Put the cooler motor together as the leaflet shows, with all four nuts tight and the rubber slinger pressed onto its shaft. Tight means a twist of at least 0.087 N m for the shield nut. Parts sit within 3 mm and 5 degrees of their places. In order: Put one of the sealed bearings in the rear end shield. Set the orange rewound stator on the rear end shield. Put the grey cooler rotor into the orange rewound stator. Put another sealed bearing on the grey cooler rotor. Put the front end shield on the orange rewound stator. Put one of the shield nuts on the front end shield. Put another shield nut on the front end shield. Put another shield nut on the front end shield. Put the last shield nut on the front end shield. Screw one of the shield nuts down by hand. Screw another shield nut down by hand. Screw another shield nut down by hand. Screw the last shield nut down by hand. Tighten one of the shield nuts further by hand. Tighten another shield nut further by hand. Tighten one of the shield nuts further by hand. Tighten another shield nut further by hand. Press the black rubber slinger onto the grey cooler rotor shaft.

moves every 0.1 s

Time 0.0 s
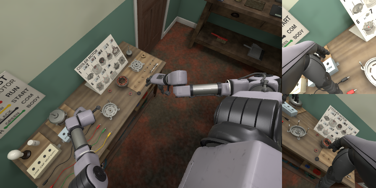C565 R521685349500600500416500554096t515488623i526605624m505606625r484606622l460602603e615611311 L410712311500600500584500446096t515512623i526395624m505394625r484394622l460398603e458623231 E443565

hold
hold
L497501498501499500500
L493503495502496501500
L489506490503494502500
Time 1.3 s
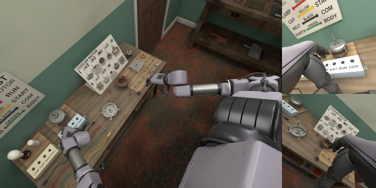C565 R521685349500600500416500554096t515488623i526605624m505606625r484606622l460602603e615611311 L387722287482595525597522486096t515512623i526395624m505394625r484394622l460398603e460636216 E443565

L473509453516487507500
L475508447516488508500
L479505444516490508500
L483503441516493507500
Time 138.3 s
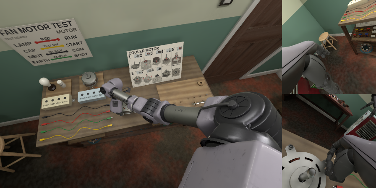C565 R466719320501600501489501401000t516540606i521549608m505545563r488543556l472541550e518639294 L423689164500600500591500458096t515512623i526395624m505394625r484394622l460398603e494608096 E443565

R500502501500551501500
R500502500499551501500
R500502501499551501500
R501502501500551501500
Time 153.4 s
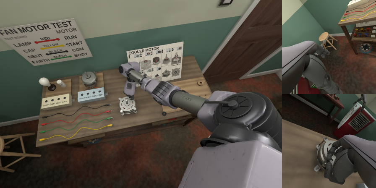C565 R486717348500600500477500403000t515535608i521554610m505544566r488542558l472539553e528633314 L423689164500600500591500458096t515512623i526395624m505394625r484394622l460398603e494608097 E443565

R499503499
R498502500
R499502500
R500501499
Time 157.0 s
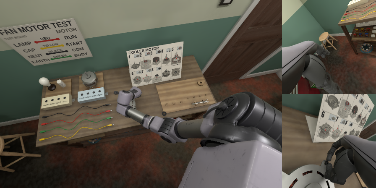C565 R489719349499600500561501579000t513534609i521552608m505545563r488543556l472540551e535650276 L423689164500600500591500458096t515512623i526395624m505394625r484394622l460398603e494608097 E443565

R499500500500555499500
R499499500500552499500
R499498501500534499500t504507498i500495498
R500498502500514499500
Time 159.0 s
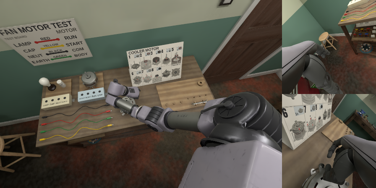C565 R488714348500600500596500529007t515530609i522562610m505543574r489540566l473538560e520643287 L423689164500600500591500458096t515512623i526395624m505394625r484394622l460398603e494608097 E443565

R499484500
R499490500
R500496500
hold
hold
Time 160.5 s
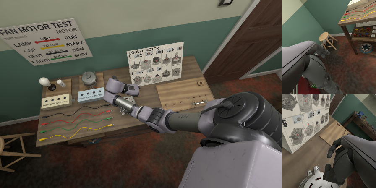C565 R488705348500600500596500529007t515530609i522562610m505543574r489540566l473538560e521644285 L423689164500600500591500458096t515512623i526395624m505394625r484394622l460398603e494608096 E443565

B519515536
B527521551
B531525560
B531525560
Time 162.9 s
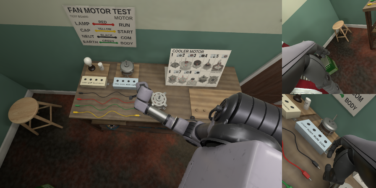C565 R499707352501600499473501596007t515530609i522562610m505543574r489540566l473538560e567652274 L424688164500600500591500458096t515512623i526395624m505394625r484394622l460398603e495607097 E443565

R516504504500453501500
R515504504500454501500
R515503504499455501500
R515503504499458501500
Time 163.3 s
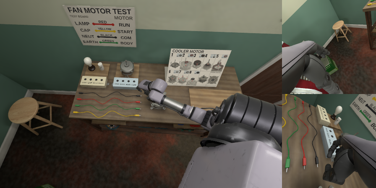C565 R506709353502600500418501557007t515530609i522562610m505543574r489540566l473538560e586645288 L424688164500600500591500458096t515512623i526395624m505394625r484394622l460398603e495607097 E443565

R514503504499460501500
R514503503499460501500
R513502503499460501500
R513502503499460501500
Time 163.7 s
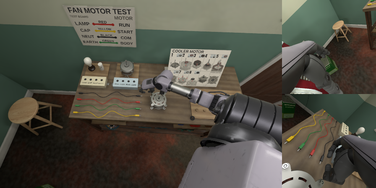C565 R512711355501600501400501503007t515530609i522562610m505543574r489540566l473538560e593636304 L424688164500600500591500458096t515512623i526395624m505394625r484394622l460398603e495607097 E443565

R513503503498458500500
R513503504498456500500
R512502504499455500500
R512502503499453500500
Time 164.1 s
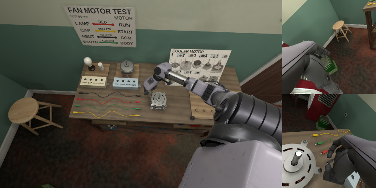C565 R517712356500600501418501443007t515530609i522562610m505543574r489540566l473538560e584634314 L424688164500600500591500458096t515512623i526395624m505394625r484394622l460398603e495607097 E443565

R510502502499454499500
R506501501499461499500
R504500500499471499500
R502500500499484499500
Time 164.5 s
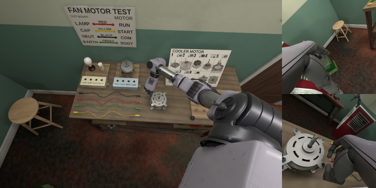C565 R521713356499600501462501407007t515530609i522562610m505543574r489540566l473538560e568636318 L424688164500600500591500458096t515512623i526395624m505394625r484394622l460398603e495607098 E443565

hold
hold
hold
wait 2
R501500500
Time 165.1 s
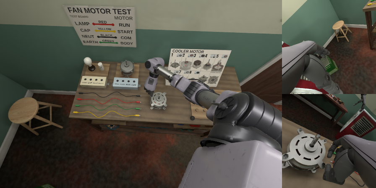C565 R521713356500600500466500406007t515530609i522562610m505543574r489540566l473538560e566636318 L424688164500600500591500458096t515512623i526395624m505394625r484394622l460398603e495607097 E443565

hold
hold
hold
R500505502
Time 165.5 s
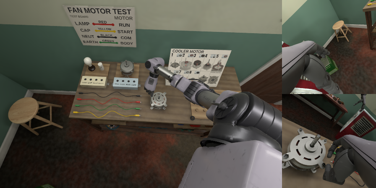C565 R521713356500600500466500406007t515530609i522562610m505543574r489540566l473538560e566636318 L424688164500600500591500458096t515512623i526395624m505394625r484394622l460398603e495607097 E443565

R500510503
R500511502
R500510500
R500507500
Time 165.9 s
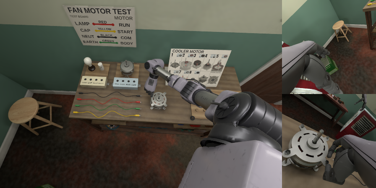C565 R521718357500600500466500406007t515530609i522562610m505543574r489540566l473538560e562636318 L424688164500600500591500458096t515512623i526395624m505394625r484394622l460398603e495607097 E443565

R500504500t500501500i500498500
R500502500t500504500i499495500
hold
Rt500504500i499495500
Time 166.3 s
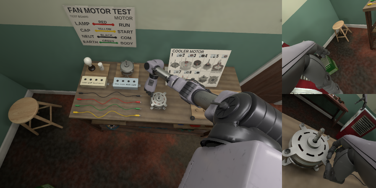C565 R521718357500600500466500406002t515534609i522558610m505543574r489540566l473538560e561636318 L424688164500600500591500458096t515512623i526395624m505394625r484394622l460398603e495607097 E443565

Rt500503500i499495500
Rt500503500i499495500
Rt500504499i500500499
Rt500501498i500498498
Rt501503497i500495496m500500498r500500498l500500499
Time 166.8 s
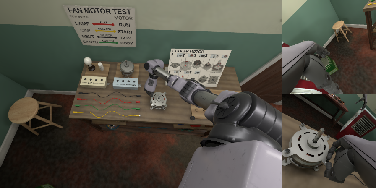C565 R521718357500600500466500406000t515537609i522556610m505543574r489540566l473538560e561637318 L424688164500600500591500458096t515512623i526395624m505394625r484394622l460398603e495607097 E443565

Rt501502498m500500497r500500497l500500497
R500500501500504500500t501503499m500500497
R501500502500524500500i500494497m500500497r500500497
R501500503500546500500t501505498i500493497m500500497r500500497l500500498
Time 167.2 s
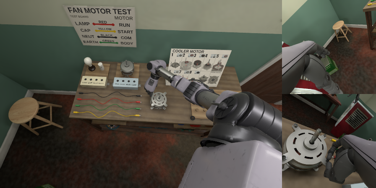C565 R521718357500600500446500416000t515536608i522555609m505543570r489540562l473538557e566636318 L423688164500600500591500458096t515512623i526395624m505394625r484394622l460398603e495607097 E443565

R502500503500556500500m500500497l500500498
R502500503500559500500t501506497i500492496m500500497r500500497l500500498
R502501502500556501500t501507497i499491495m500500497l500500498
R502501501501553501500m500500497r500501497l500501498
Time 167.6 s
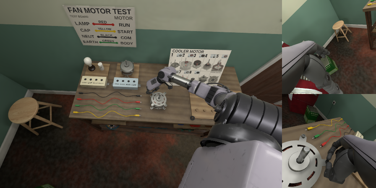C565 R521718358501600499403501474000t516536608i522555610m505544567r489540559l473538554e589634311 L424688164500600500591500458096t515512623i526395624m505394625r484394622l460398603e495607097 E443565

R503501501501550501500m500500497l500501498
R502501501500546501500r500501498l500501498
R502501500500544501500m500501498r500501498l500501498
R501501500501544500500
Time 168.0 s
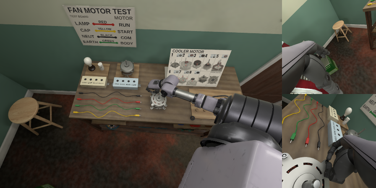C565 R522718358500600498413501549000t515536608i522555610m505544564r488542556l472539552e597637298 L424688164500600500591500458096t515512623i526395624m505394625r484394622l460398603e495607097 E443565

R501501499501543500500
R501501499501546500500
R501501499501550500500
R501501499501555499500
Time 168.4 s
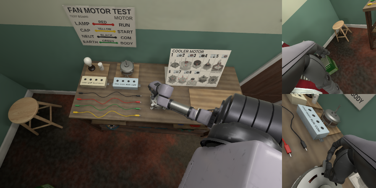C565 R523718358499600498464501593000t515535608i522554610m505545563r488542556l472540551e591644284 L424688164500600500591500458096t515512623i526395624m505394625r484394622l460398603e495607098 E443565

R501501499501558499500
R500501499501559499500
R500501498501559499500
R499501498501560499500
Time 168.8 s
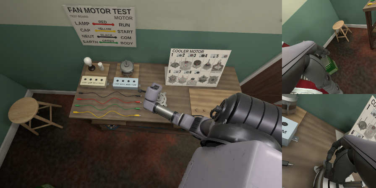C565 R523718357499600500548501588000t515535608i521554609m505545563r488542556l472540551e571651279 L424688164500600500591500458096t515512623i526395624m505394625r484394622l460398603e495607098 E443565

R498501499500559499500
R498501499500560499500
R498501499500559499500
R498500499499552499500t502506498i500495498r500501500
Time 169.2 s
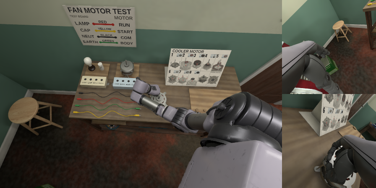C565 R523718356499600501598501521000t514535608i521554609m505545563r488542556l472540551e551650288 L424688164500600500591500458096t515512623i526395624m505394625r484394622l460398603e495607098 E443565

R498498500499531499500t501501500i500499500r500501500
R499496501500503499500t500499500i500501500r500499500
R500497501500473500500r500499500
R501500501499451500500t500498500i500503500m500500501r500499501l500500501
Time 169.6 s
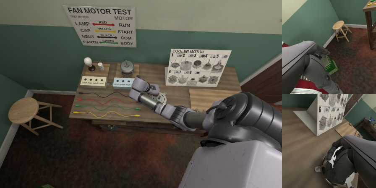C565 R522717357499600501598501522000t514534608i522554609m505545563r488542556l472540551e549649290 L424688164500600500591500458096t515512623i526395624m505394625r484394622l460398603e495607097 E443565

R502501500500442499500t501495500i501507500m500499505r500499505l500499504
R501500501501441500500t501496500i501507500m500500506r500498506l501498505
R500500502501439500500t501498500m500500506r500498506l500498505
R501500502500441500500m500500506r500500505l500499504
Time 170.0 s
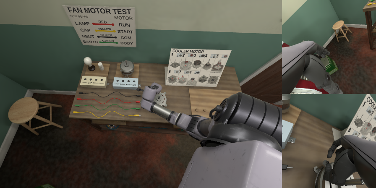C565 R523718358501600499537500593007t515530608i522562609m505544570r489540562l473537557e568651279 L424688164500600500591500458096t515512623i526395624m505394625r484394622l460398603e495607097 E443565

R500499502500440501500r500500504l500500503
R499499502500440502500m500500503
R499499501500443502500l500500501
R498499501500445501500m500500501
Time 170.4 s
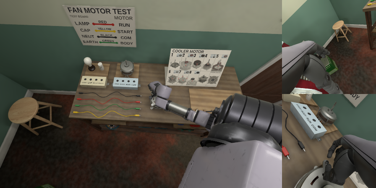C565 R523718358501600499454501589007t515531608i522562609m505544574r489540566l473538559e589645282 L424688164500600500591500458096t515512623i526395624m505394625r484394622l460398603e495607097 E443565

R498499501500450501500
R499499501500455502500
R499499501500456502500
R499500501499456500500
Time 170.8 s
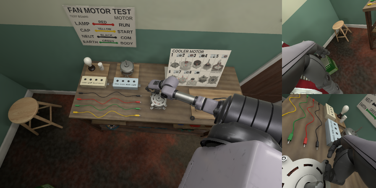C565 R522718358501600500412501548007t515531608i522562609m505544574r489540566l473537559e597638295 L424688164500600500591500458096t515512623i526395624m505394625r484394622l460398603e495607097 E443565

R498500501499456500500
R498498500499453501500
R498498499499449501500
R497498499499445501500
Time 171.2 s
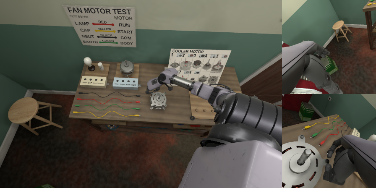C565 R522718358501600501404501472007t515531608i522562609m505544574r489540566l473537559e592633310 L424688164500600500591500458096t515512623i526395624m505394625r484394622l460398603e495607097 E443565

R497498499498442500500
R498499498498442500500
R499499498499441500500
R499499497499441499500
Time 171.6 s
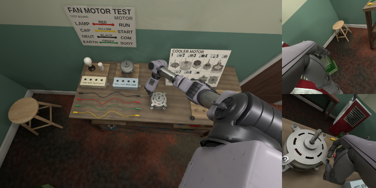C565 R521718358499600501458501409007t515531608i522562609m505544574r489540566l473537559e568636317 L424688164500600500591500458096t515512623i526395624m505394625r484394622l460398603e495607097 E443565

R499499497499440498500
R499500497499440498500
R501501497500441498500
R501502497500450498500t501503500i500497500
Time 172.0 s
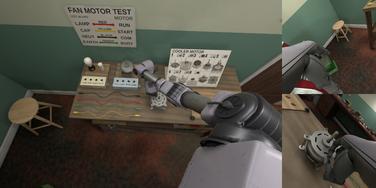C565 R522718357499600501542501409007t515531608i522562609m505544574r489540566l473537559e545638315 L424688164500600500591500458096t515512623i526395624m505394625r484394622l460398603e495607097 E443565

R500501498500474498500t500505500i499495500
hold
R500499500500499499500t500503500i500495500
R499500499t500502500i499495500
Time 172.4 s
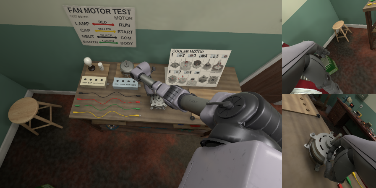C565 R522718356500600500554500416000t515535608i522556610m505544574r489540566l473537559e541638312 L424688164500600500591500458096t515512623i526395624m505394625r484394622l460398603e495607097 E443565

Rt500502500i499495500
Rt500499500i500499500
Rt501502498i500497497m500500499
Rt501505497i500494496m500500497r500500497l500500498
Rt501508496i499492495
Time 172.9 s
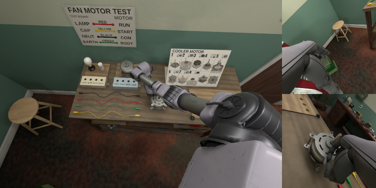C565 R522718356500600500554500416000t515535608i522555609m505544572r489540564l473538558e541638313 L424688164500600500591500458096t515512623i526395624m505394625r484394622l460398603e495607097 E443565

Rm500500497r500500497l500500497
Rm500500497r500500497
Rm500500497l500500498
Rm500500497r500500497l500500498
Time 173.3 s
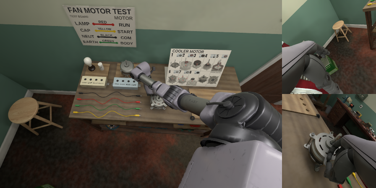C565 R522718356500600500554500416000t515535608i522555610m505544569r489540561l473538556e541638313 L424688164500600500591500458096t515512623i526395624m505394625r484394622l460398603e495607097 E443565

Rm500500497r500501497l500500498
R499500500500511500500
R498500501500534500500m500500497r500501498l500501498
R498500501500552500500
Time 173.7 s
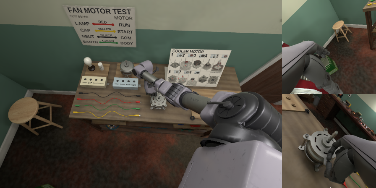C565 R521719356501600501525500403000t515536608i522555610m505544565r488541558l473538553e543637315 L424688164500600500591500458096t515512623i526395624m505394625r484394622l460398603e495607097 E443565

R498501502500558501500m500500497r500501498l500501498
R499501502500560501500
R499500502500559501500
R500500503500559501500t501508497i499491495m500501499r500501499l500501499
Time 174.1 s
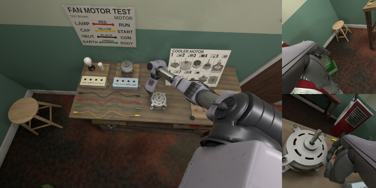C565 R521719357501600500442501419000t515536608i522555609m505544563r488542556l473539552e566637317 L424688164500600500591500458096t515512623i526395624m505394625r484394622l460398603e495607097 E443565

R500501503500559501500
R501501503500558501500
R502501502500556501500
R502501502501555501500
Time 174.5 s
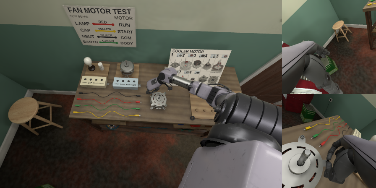C565 R521719358501600499400501490000t516536608i522555610m505545562r488543555l472540551e590634310 L424688164500600500591500458096t515512623i526395624m505394625r484394622l460398603e495607097 E443565

R502501502501549500500
R502501501501545501500
R502501501501544501500
R502501500501544500500
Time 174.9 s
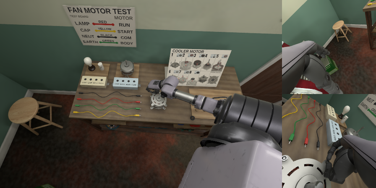C565 R522718358500600498416501554000t515536608i522555610m505545562r488543555l472540551e597638296 L424688164500600500591500458096t515512623i526395624m505394625r484394622l460398603e495607098 E443565

R502501500501544500500
R502501500501547499500
R502501499501551499500
R502501499502555499500
